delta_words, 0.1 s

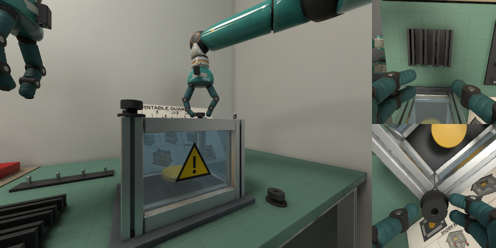R 49 -39 423, 0 100 0, -98 0 20, 38, tips 0 -28 145, 12 27 147, -12 27 146. L -267 -61 190, 0 100 0, -42 0 91, 43, tips 0 31 145, 12 -30 146, -12 -30 146. Base. Head -17 0. Camera 176, 0 0 100, 100 0 0

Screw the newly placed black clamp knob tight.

R down 1 ccw 2 open 1t500499500i500500500m500500500 L right 0 open 1t500501500i500501500m500501500 B500500500 E501500
